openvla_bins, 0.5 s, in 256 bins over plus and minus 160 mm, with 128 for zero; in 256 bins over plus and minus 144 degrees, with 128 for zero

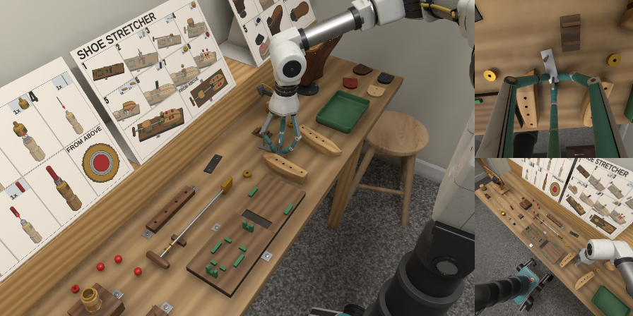R 127 -31 1211, 0 72 69, 94 -23 24, 18, tips 0 -16 200, 13 7 200, -13 8 199. Base. Camera 835, 0 -72 -69

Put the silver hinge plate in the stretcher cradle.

128 128 128 128 128 128 2 128 136 128 121 124 128 134 125 128 128 128 128
